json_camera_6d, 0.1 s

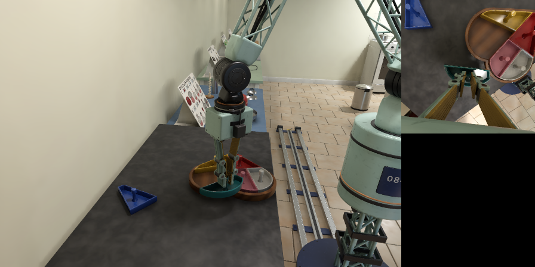R 82 145 918, -1 91 41, 85 -21 49, 16. Base. Camera 646, 1 -91 -42
{"arm": {"position": [0.082, 0.145, 0.918], "rotation": [-0.532, -0.354, 0.770, 0.847, -0.212, 0.487], "gripper": 0.016}, "base": [0.000, 0.000, 0.000]}

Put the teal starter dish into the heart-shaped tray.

{"arm": {"position": [0.075, 0.134, 0.935], "rotation": [-0.393, -0.390, 0.833, 0.920, -0.155, 0.361], "gripper": 0.000}, "base": [0.000, 0.000, 0.000]}
